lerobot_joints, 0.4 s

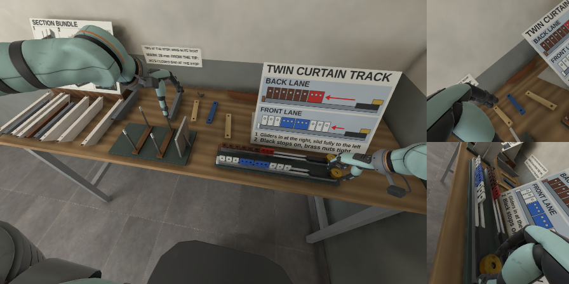R joints 47 84 -61 105 112 -40 -19, 457 -314 53, 0 0 -100, 63 77 0, 19, tips 15 18 105, 12 62 106, 5 37 58. L joints 82 87 -64 129 89 -68 89, 468 203 262, 7 -22 -97, -99 8 -9, 81, tips 13 10 103, 18 -87 105, 4 -89 105. Torso joints 269. Base. Head 12 46. Camera 122 16 551, 61 14 -78, 20 -98 -2
{"right_j1.pos": 47.1, "right_j2.pos": 84.3, "right_j3.pos": -61.1, "right_j4.pos": 105.5, "right_j5.pos": 112.1, "right_j6.pos": -40.2, "right_j7.pos": -18.9, "right_grip.pos": 23, "right_thumb_x.pos": 14.7, "right_thumb_y.pos": 18.3, "right_thumb_z.pos": 105.1, "right_index_x.pos": 11.8, "right_index_y.pos": 62.4, "right_index_z.pos": 105.7, "right_middle_x.pos": 5.5, "right_middle_y.pos": 37.2, "right_middle_z.pos": 58.1, "left_j1.pos": 82.1, "left_j2.pos": 87.2, "left_j3.pos": -63.8, "left_j4.pos": 128.8, "left_j5.pos": 89.2, "left_j6.pos": -68.0, "left_j7.pos": 88.7, "left_grip.pos": 100, "left_thumb_x.pos": 12.5, "left_thumb_y.pos": 10.1, "left_thumb_z.pos": 103.3, "left_index_x.pos": 17.8, "left_index_y.pos": -87.3, "left_index_z.pos": 104.9, "left_middle_x.pos": 3.5, "left_middle_y.pos": -89.4, "left_middle_z.pos": 105.4, "t1.pos": 269.4, "forward.pos": 0.0, "left.pos": 0.0, "turn_left.pos": 0.0, "pan.pos": 11.5, "tilt.pos": 45.9}

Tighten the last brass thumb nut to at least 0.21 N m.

{"right_j1.pos": 47.1, "right_j2.pos": 84.3, "right_j3.pos": -61.1, "right_j4.pos": 105.5, "right_j5.pos": 112.0, "right_j6.pos": -40.2, "right_j7.pos": -18.8, "right_grip.pos": 12, "right_thumb_x.pos": -4.1, "right_thumb_y.pos": 25.1, "right_thumb_z.pos": 104.3, "right_index_x.pos": 30.4, "right_index_y.pos": 54.7, "right_index_z.pos": 104.9, "right_middle_x.pos": 5.5, "right_middle_y.pos": 37.2, "right_middle_z.pos": 57.4, "left_j1.pos": 82.1, "left_j2.pos": 87.2, "left_j3.pos": -63.8, "left_j4.pos": 128.8, "left_j5.pos": 89.2, "left_j6.pos": -68.0, "left_j7.pos": 88.7, "left_grip.pos": 100, "left_thumb_x.pos": 12.6, "left_thumb_y.pos": 10.4, "left_thumb_z.pos": 103.6, "left_index_x.pos": 17.8, "left_index_y.pos": -89.4, "left_index_z.pos": 104.8, "left_middle_x.pos": 3.6, "left_middle_y.pos": -90.1, "left_middle_z.pos": 105.2, "t1.pos": 269.4, "forward.pos": 0.0, "left.pos": 0.0, "turn_left.pos": 0.0, "pan.pos": 11.7, "tilt.pos": 45.8}
